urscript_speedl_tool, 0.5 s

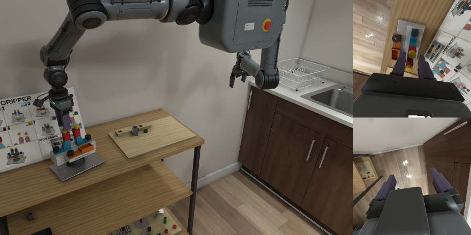R 423 611 1676, 3 95 31, 82 -21 54, 94. L -435 566 969, 0 100 1, -72 0 70, 34. Base. Camera 775, 2 47 88, 100 -4 0

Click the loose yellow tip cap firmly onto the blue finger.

speedl(in_tool([0.000, 0.000, 0.000, 0.00, 0.00, 0.00]), a=5) # right
rq_move(0) # right
speedl(in_tool([-0.032, 0.001, 0.004, 0.00, 0.00, 0.00]), a=5) # left
rq_move(164) # left
set_base([0.000, 0.000, 0.000])
